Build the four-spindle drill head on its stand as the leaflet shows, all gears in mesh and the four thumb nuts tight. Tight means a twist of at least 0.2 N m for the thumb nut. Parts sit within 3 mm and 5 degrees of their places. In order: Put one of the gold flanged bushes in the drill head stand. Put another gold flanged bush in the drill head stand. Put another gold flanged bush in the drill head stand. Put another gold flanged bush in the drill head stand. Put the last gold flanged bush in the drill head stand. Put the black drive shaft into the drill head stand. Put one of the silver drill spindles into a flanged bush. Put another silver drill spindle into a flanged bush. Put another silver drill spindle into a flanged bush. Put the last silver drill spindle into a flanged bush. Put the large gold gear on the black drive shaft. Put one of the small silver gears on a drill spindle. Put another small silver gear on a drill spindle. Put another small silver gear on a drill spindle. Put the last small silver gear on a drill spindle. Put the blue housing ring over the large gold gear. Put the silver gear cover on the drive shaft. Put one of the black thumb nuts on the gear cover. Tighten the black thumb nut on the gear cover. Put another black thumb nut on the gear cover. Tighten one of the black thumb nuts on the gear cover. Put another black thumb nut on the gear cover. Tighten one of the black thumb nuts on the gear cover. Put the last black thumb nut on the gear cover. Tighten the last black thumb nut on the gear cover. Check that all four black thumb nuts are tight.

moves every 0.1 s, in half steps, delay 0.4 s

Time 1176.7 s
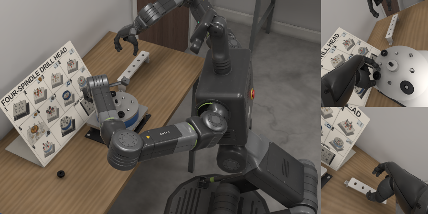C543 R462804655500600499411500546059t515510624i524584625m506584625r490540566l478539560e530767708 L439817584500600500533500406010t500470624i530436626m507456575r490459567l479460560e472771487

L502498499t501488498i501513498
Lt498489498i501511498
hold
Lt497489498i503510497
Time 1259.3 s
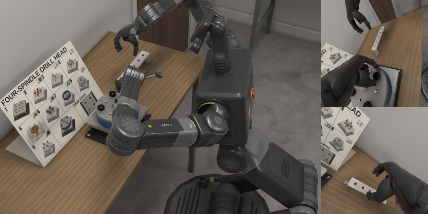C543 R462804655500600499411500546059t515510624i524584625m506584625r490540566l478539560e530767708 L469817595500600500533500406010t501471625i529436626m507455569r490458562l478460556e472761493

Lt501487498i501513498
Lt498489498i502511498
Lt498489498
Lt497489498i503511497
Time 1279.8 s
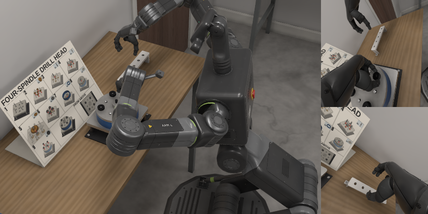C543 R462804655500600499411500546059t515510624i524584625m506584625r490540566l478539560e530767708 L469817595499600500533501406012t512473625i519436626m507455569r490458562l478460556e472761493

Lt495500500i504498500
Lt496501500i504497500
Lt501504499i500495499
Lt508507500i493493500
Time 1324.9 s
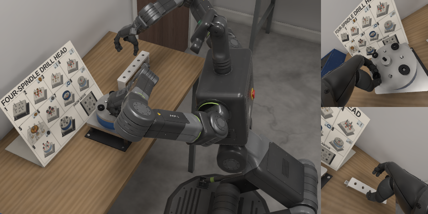C543 R462804655500600499411500546059t515510624i524584625m506584625r490540566l479539560e530767708 L459818574500600500599500486019t518473624i522439626m510439626r489457556l478458550e480747494

hold
Lt495462483i499520492m495520490
hold
L502498499500504500500
L498498494500510500500i496514494
L498498494500516500500
L498498494501520502500
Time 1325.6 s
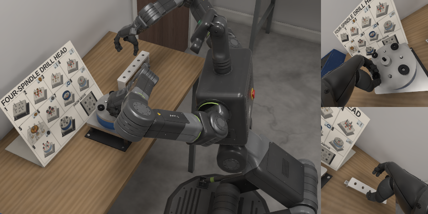C543 R462804655500600499411500546059t515510624i524584625m506584625r490540566l479539560e530767708 L459818575500600500599500485016t516472624i524441625m502440625r489457556l478458550e480747494

L498498494501518502500t496464483i496516493m505519489
hold
L496498495500504500500
Lt499464484m497520490
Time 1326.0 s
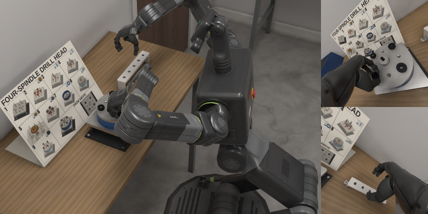C543 R462804655499600499411500546059t515510624i524584625m506584625r490540566l479539560e530767708 L460818575500600500597500478015t516471624i525441625m499441625r489457556l478458550e480748493

hold
Lt500462483i496516494m495518491
hold
L502498499
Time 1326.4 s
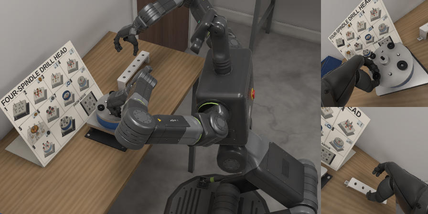C543 R462804655500600499411500546059t515510624i524584625m506584625r490540566l479539560e530767708 L459818574500600500596500472018t513473624i525441625m510440625r489457556l478458550e480750489

Lt502463484m498520490
hold
L500498497500504500500
L499498496500510500500t504463483i495516493e508500491
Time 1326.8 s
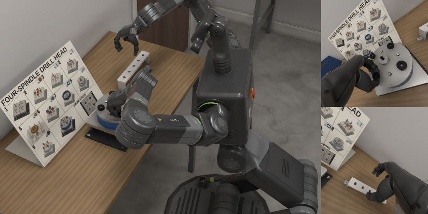C543 R462804655499600499411500546059t515510624i524584625m506584625r490540566l479539560e530767708 L459818575500600500596500472017t511472624i526441625m506439625r489457556l478458550e480750490

L499496496500516500500
L500496497498518501500i495518492
L500496497498518501500
L499496498501512502500t501464484i496521491
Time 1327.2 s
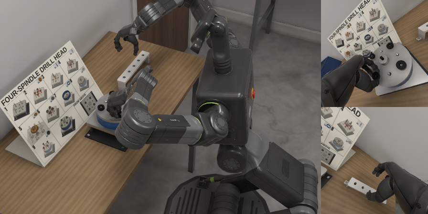C543 R462804655499600499411500546059t515510624i524584625m506584625r490540566l479539560e530767708 L459818575500600500595500470015t511471624i526441625m501443624r489457556l478458550e480750489

hold
L499496498500502500500
hold
Li491517492m504517490
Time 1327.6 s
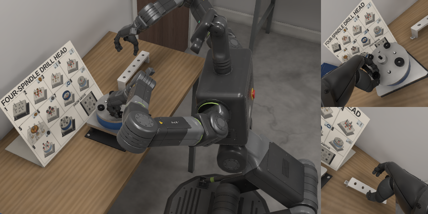C543 R462804655500600499411500546059t515510624i524584625m506584625r490540566l479539560e530767708 L460818574500600500591500460015t514471624i525439626m501444624r489457556l478458550e482751487

hold
Li492519492
Li496521491m498517491
Lm496515492
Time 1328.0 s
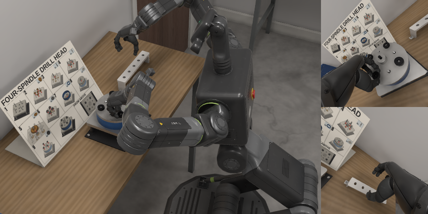C543 R462804655499600499411500546059t515510624i524584625m506584625r490540566l479539560e530767708 L460818574500600500591500459013t514470624i529442625m501443624r489457556l478458550e482752486

hold
L503498500500504500500t498462483m497516492
L503498500500510500500m499517491
L502498499500516500500
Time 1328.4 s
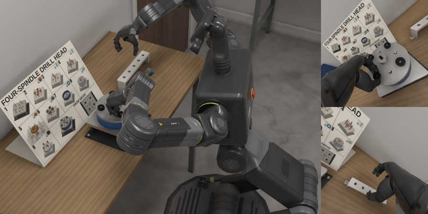C543 R462804655500600499411500546059t515510624i524584625m506584625r490540566l479539560e530767708 L459818574500600500591500459018t516473624i525440626m509440625r489457556l478458550e482752486

L502498499500520500500
L502498499500520500500
hold
L502498499501506502500
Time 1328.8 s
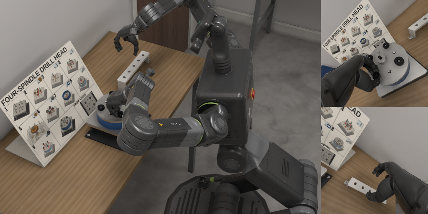C543 R462804655499600499411500546059t515510624i524584625m506584625r490540566l479539560e530767708 L459818574500600500590500455017t515472624i526440626m505441625r489457556l478458550e482752485

hold
L502498499500502500500
hold
hold
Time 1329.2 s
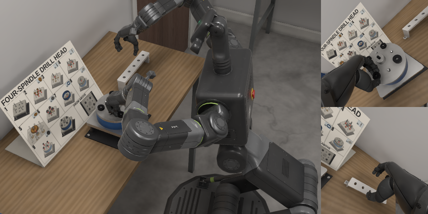C543 R462804655500600499411500546059t515510624i524584625m506584625r490540566l479539560e530767708 L459818574500600500585500447017t515472624i526440626m505441625r489457556l478458550e482755483

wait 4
Li494522490m500517491
Lt499469488i495518493m500514493
Lt499488497i498507498m500506498
Lt499500500i501500500m498500500
Lt499501500i501499500m499499500
Lt499501500i500498500m499498500
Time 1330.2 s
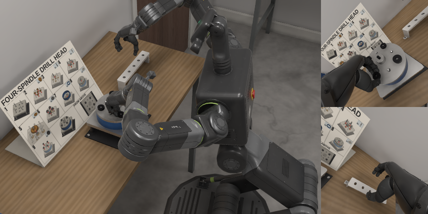C543 R462804655500600499411500546059t515510624i524584625m506584625r490540566l479539560e530767708 L459818574499600500585501447017t515472624i525440626m507441625r489457556l478458550e483755482

Lt499501499i500498499m500498499
Lt499504499i500494499m500494499r500501501l500500501
Lt499508500i499490500m501488500r500502504l501503503
Lt500505500i498492500m501490500r500501504l500501504
Lt500501500m501495500r500501507l501502504
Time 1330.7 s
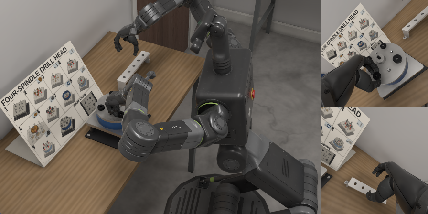C543 R462804655500600499411500546059t515510624i524584625m506584625r490540566l479539560e530767708 L459818574499600500584501446022t516475625i526437626m505439625r489457556l478458550e483755482

Lt500498500m500499500l500501505
Lr500500504
Lr500500502l500500503
Lr500500502
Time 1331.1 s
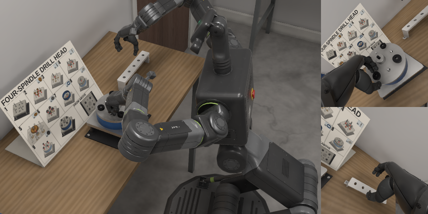C543 R462804655500600499411500546059t515510624i524584625m506584625r490540566l479539560e530767708 L459818574499600500584500446038t515481624i525428625m506428625r490459559l478460553e483755482

Ll501500502
Lr500501501
hold
hold
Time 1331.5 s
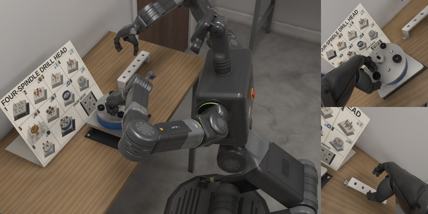C543 R462804655500600499411500546059t515510624i524584625m506584625r490540566l479539560e530767708 L459818574499600500584500446037t515479624i524428625m506427625r490459565l478461559e483755482

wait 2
L503492500
L503484500
L500472500
L493464501
L480462507500498500500
L466466513500496500500e497482518
L456478519500490500500e489480530
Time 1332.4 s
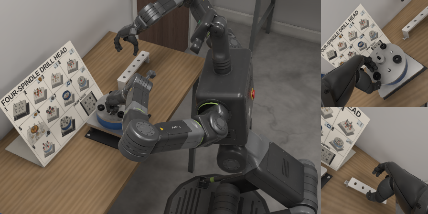C543 R462804655500600499411500546059t515510624i524584625m506584625r490540566l479539560e530767708 L459816574499600500584500446037t515479624i524428625m506427625r490460566l479461560e483755482

L451488523500486500500
L450496528500486500500
L453500525500486500500
L462508520500488500500
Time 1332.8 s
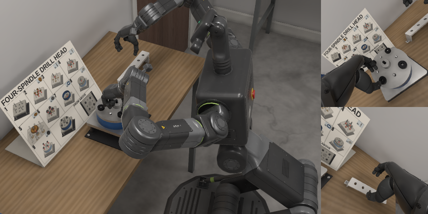C543 R462804655499600499411500546059t515510624i524584625m506584625r490540566l479539560e530767708 L455809576500600500585500447037t515479624i524428625m506427625r490460566l479461560e483752484

L472516514500490500500
L482518507501492502500
L491514502
L498508501
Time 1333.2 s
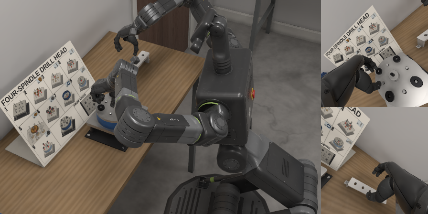C543 R462804655500600499411500546059t515510624i524584625m506584625r490540566l479539560e530767708 L444808581500600500590500456037t515479624i524428625m506427625r490460566l479461560e479750492

hold
hold
hold
hold
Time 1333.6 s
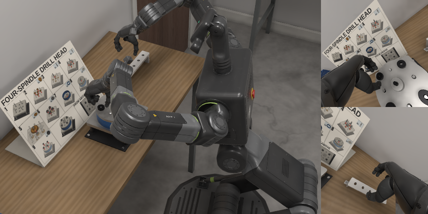C543 R462804655500600499411500546059t515510624i524584625m506584625r490540566l479539560e530767708 L440812583500600500592500461037t515479624i524428625m506427625r490460566l479461560e476751496

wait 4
L502502499
L502506499e501496504
L502510499
L502512499
L502514499
L502512499
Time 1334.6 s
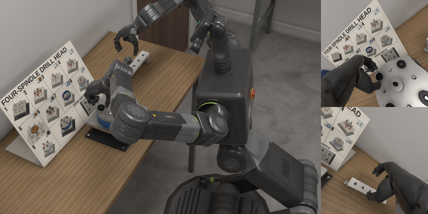C543 R462804655500600499411500546059t515510624i524584625m506584625r490540566l479539560e530767708 L440813584500600500592500461037t515479624i524428625m506427625r490460566l479461560e476751496

L502510499
L502510499
hold
hold
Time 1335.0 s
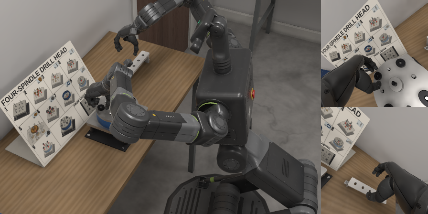C543 R462804655500600499411500546059t515510624i524584625m506584625r490540566l479539560e530767708 L440816584500600500592500461037t515479624i524428625m506427625r490460566l479461560e476751496

hold
Lt500496500i500504500m500504500
hold
Lt500496500i500504500m500504500
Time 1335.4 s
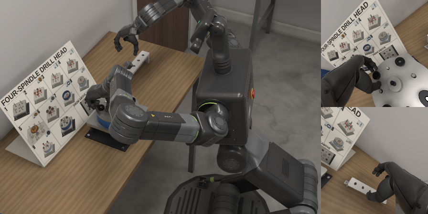C543 R462804655500600499411500546059t515510624i524584625m506584625r490540566l479539560e530767708 L440818584500600500592500461037t515479624i524428625m506427625r490460566l479461560e475752496

Lt500497500i500504500m500504500
Lt500497500i500504500m500504500
Lt500497500i500504500m500504500
Lt500496500i500505500m500504500
Lt500501500i500505500m500504500
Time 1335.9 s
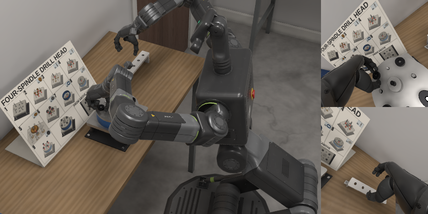C543 R462804655500600499411500546059t515510624i524584625m506584625r490540566l479539560e530767708 L440818584500600500592500461029t515475624i524431625m506431625r490460566l479461560e475752496

Li499500500m500505500
Lt500492498i499504499m500503499l500500499
Lt502476493i498511496m500508496r500499498l500500498
Lt503470489i498514495m500511494r500500497l501500497
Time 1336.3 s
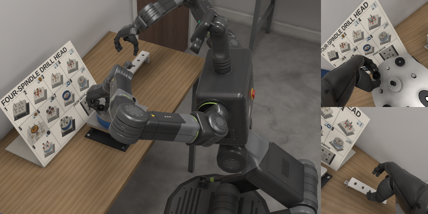C543 R462804655500600499411500546059t515510624i524584625m506584625r490540566l479539560e530767708 L440818584500600500592500461022t515473624i524436626m506436625r490460566l479461560e475752496

Lt503472490
Li497515495m499511495r500500497l501499497
Lr500500497
Lt504473490l500500498
Li498515495r500500497l500500498
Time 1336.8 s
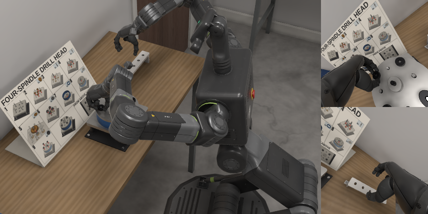C543 R462804655500600499411500546059t515510624i524584625m506584625r490540566l479539560e530767708 L440818583500600500592500461018t514471624i524437625m506439625r490460564l479461557e475752496

L502498499500504500500
L502498499500510500500r500499497l500499498
L502498499500516500500
L502496499500520500500
L503496500500520500500t504471489i497516494m500511495r500499498l500499499
